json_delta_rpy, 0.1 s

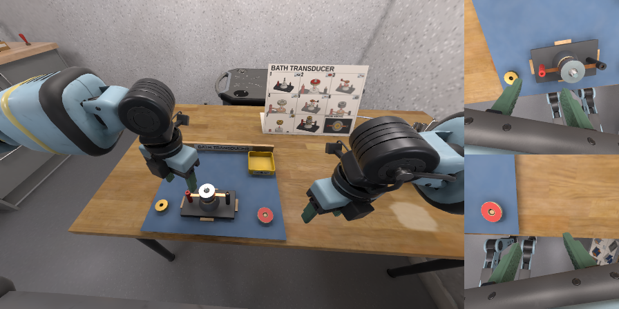R 381 -195 121, 0 0 -100, 26 -97 0, 67. L 434 148 143, 0 0 -100, -37 -93 0, 62. Base. Camera 220 5 477, 69 4 -72, 6 -100 0

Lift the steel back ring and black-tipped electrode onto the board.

{"left": {"position": {"x": 1.1, "y": -9.7, "z": 0.1}, "rotation": {"roll": 0.0, "pitch": 0.0, "yaw": -3.8}, "grip": 0.57}}
